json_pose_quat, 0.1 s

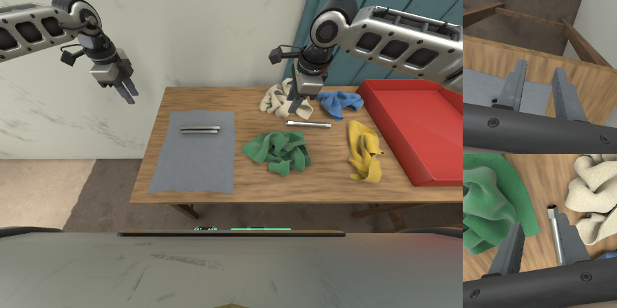R 476 -183 936, 12 -1 -99, 99 -5 12, 38. L 530 332 917, 0 0 -100, 100 1 0, 30. Base. Head 0 60. Camera 107 0 1266, 50 0 -87, 0 -100 0
{"right": {"position": [0.476, -0.183, 0.936], "rotation": [0.044, 0.725, 0.686, 0.042], "gripper": 0.038}, "left": {"position": [0.530, 0.332, 0.917], "rotation": [0.000, -0.704, -0.710, 0.000], "gripper": 0.030}, "base": [0.000, 0.000, 0.000], "head": [0.001, 1.048]}

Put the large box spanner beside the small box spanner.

{"right": {"position": [0.485, -0.224, 0.921], "rotation": [0.024, 0.728, 0.685, 0.021], "gripper": 0.041}}
